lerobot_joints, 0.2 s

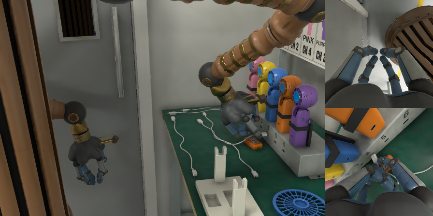R joints 15 83 -129 102 42 -78 -44, 675 -69 842, 52 -28 -81, -71 37 -59, 0, tips 0 35 115, 8 -2 179, 0 -7 139, -18 1 181. L joints -35 -54 11 127 5 -66 137, 205 281 670, 16 0 -99, 34 -94 6, 16, tips 0 18 179, 18 0 178, 0 -18 179, -17 0 178. Torso joints 423. Base. Camera -193 -755 1386, 53 76 -38, 81 -58 -4
{"right_j1.pos": 15.0, "right_j2.pos": 83.1, "right_j3.pos": -128.6, "right_j4.pos": 101.8, "right_j5.pos": 41.8, "right_j6.pos": -77.8, "right_j7.pos": -44.5, "right_grip.pos": 0, "right_thumb_x.pos": 0.0, "right_thumb_y.pos": 35.0, "right_thumb_z.pos": 114.7, "right_index_x.pos": 8.0, "right_index_y.pos": -1.7, "right_index_z.pos": 178.8, "right_middle_x.pos": 0.0, "right_middle_y.pos": -6.8, "right_middle_z.pos": 139.4, "right_ring_x.pos": -17.7, "right_ring_y.pos": 0.5, "right_ring_z.pos": 181.2, "left_j1.pos": -34.6, "left_j2.pos": -53.8, "left_j3.pos": 11.3, "left_j4.pos": 127.0, "left_j5.pos": 5.3, "left_j6.pos": -65.8, "left_j7.pos": 136.6, "left_grip.pos": 8, "left_thumb_x.pos": 0.0, "left_thumb_y.pos": 17.5, "left_thumb_z.pos": 178.5, "left_index_x.pos": 17.5, "left_index_y.pos": 0.0, "left_index_z.pos": 178.5, "left_middle_x.pos": 0.0, "left_middle_y.pos": -17.9, "left_middle_z.pos": 178.9, "left_ring_x.pos": -17.4, "left_ring_y.pos": 0.0, "left_ring_z.pos": 178.3, "t1.pos": 422.5, "forward.pos": 0.0, "left.pos": 0.0, "turn_left.pos": 0.0}

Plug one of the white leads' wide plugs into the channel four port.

{"right_j1.pos": 15.3, "right_j2.pos": 83.3, "right_j3.pos": -128.7, "right_j4.pos": 101.1, "right_j5.pos": 41.6, "right_j6.pos": -77.3, "right_j7.pos": -45.0, "right_grip.pos": 0, "right_thumb_x.pos": 0.0, "right_thumb_y.pos": 33.4, "right_thumb_z.pos": 119.1, "right_index_x.pos": 4.6, "right_index_y.pos": -10.3, "right_index_z.pos": 177.0, "right_middle_x.pos": 0.0, "right_middle_y.pos": -12.9, "right_middle_z.pos": 130.3, "right_ring_x.pos": -10.7, "right_ring_y.pos": -3.5, "right_ring_z.pos": 179.2, "left_j1.pos": -34.6, "left_j2.pos": -53.7, "left_j3.pos": 11.3, "left_j4.pos": 127.0, "left_j5.pos": 5.2, "left_j6.pos": -65.8, "left_j7.pos": 136.6, "left_grip.pos": 8, "left_thumb_x.pos": 0.0, "left_thumb_y.pos": 17.4, "left_thumb_z.pos": 178.5, "left_index_x.pos": 17.8, "left_index_y.pos": 0.0, "left_index_z.pos": 178.6, "left_middle_x.pos": 0.0, "left_middle_y.pos": -17.8, "left_middle_z.pos": 178.6, "left_ring_x.pos": -17.7, "left_ring_y.pos": 0.0, "left_ring_z.pos": 178.4, "t1.pos": 422.5, "forward.pos": 0.2, "left.pos": 0.0, "turn_left.pos": 0.0}
